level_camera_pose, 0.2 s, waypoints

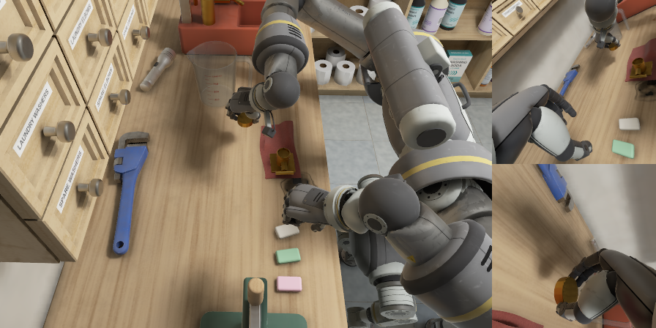R -3 696 682, 12 92 38, -95 -1 32, 34, tips 13 16 104, 18 63 105, 3 62 105, -10 55 102, -23 57 92. L 95 589 339, -8 99 7, 80 10 -59, 25, tips 13 -13 104, 13 -66 105, 5 -36 62, -8 -34 55, -18 -33 50. Camera 773, 0 79 61, 100 0 0
R499674421512592538405499532034t500500500i500500500m500500500r500500500l500500500 L524647335492599507580510441025t500500500i500500500m500500500r500500500l500500500

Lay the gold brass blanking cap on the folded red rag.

R511677420512592537405500531019t502522494i499486497m500491497r500501500l500501500 Ll501500499
